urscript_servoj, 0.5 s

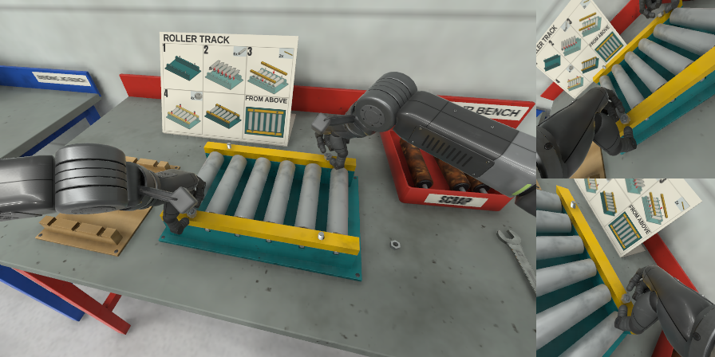R joints 95 21 -81 78 67 -64 29, 634 -18 70, 0 0 -100, 86 51 0, 18, tips 17 24 106, 17 70 108, 7 44 74, -10 40 66, -21 39 59. L joints 121 72 -110 138 61 -68 67, 418 238 68, -1 -1 -100, -100 10 1, 17, tips 17 -24 107, 17 -70 108, 6 -43 74, -10 -40 66, -21 -39 60. Torso joints 186. Base. Camera 158 19 463, 69 16 -70, 20 -98 -3
servoj([1.6593, 0.3722, -1.4063, 1.3688, 1.1780, -1.1155, 0.5023]) # right
rq_move(207) # right
set_thumb([0.017, 0.024, 0.106]) # right
set_index([0.017, 0.070, 0.108]) # right
set_middle([0.007, 0.044, 0.074]) # right
set_ring([-0.010, 0.040, 0.066]) # right
set_little([-0.021, 0.039, 0.059]) # right
servoj([2.1038, 1.2542, -1.9194, 2.4103, 1.0700, -1.1874, 1.1773]) # left
rq_move(210) # left
set_thumb([0.017, -0.024, 0.107]) # left
set_index([0.017, -0.070, 0.108]) # left
set_middle([0.006, -0.043, 0.074]) # left
set_ring([-0.010, -0.040, 0.066]) # left
set_little([-0.021, -0.039, 0.060]) # left
set_torso([0.186])
set_base([0.000, 0.000, 0.0000])

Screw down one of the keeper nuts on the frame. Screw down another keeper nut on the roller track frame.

servoj([1.6075, 0.3097, -1.2756, 1.0761, 1.6359, -1.1559, -0.4922]) # right
rq_move(206) # right
set_little([-0.021, 0.039, 0.060]) # right
servoj([2.0706, 0.9830, -1.8927, 2.4014, 1.0756, -1.6547, 1.9611]) # left
set_thumb([0.017, -0.024, 0.106]) # left
set_index([0.017, -0.069, 0.108]) # left
set_middle([0.007, -0.043, 0.073]) # left
set_ring([-0.010, -0.040, 0.065]) # left
set_torso([0.188])
